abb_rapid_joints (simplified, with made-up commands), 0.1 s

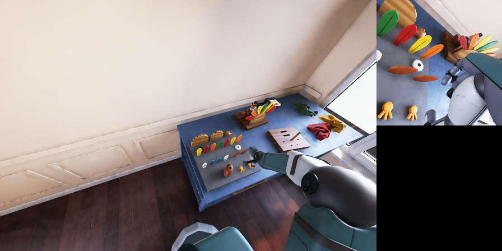R joints -47 47 103 -8 -16, 464 441 212, 15 -9 -98, 50 87 0, 32, tips 16 14 108, 16 79 109, 6 44 74. Torso joints 780. Base. Head 70 50. Camera -34 246 967, 22 60 -77, 94 -34 0
MoveAbsJ [-47.0,46.7,103.2,-8.1,-16.4], v10, fine, tool0;
g_MoveTo 31.8;
Set_thumb [15.6,14.4,108.3];
Set_index [16.0,79.0,109.2];
Set_middle [6.1,43.6,74.4];
Set_torso [779.6];
Set_base [0.0,0.0,0.0];
Set_head [70.0,50.1];

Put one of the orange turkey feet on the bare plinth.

MoveAbsJ [-47.0,46.3,103.3,-7.7,-16.4], v200, fine, tool0;
g_MoveTo 32.2;
Set_thumb [15.6,14.2,108.3];
Set_index [16.0,79.0,109.1];
Set_middle [6.1,42.8,74.4];
Set_torso [755.4];
Set_base [-0.1,0.0,0.0];
